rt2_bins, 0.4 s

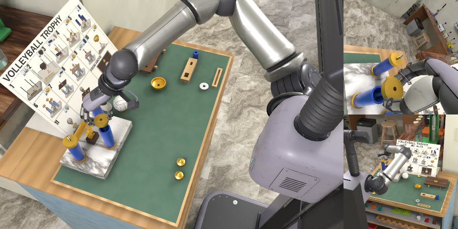R 548 21 192, 0 0 -100, 81 58 0, 32, tips 13 15 104, 19 61 105, 5 60 105, -9 36 47. Base. Camera 207 372 866, 19 -53 -83, -94 -33 -1

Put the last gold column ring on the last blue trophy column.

0 128 128 123 128 128 128 200 127 128 128 128 129 128 128 128 128 128 128 128 128 128 128
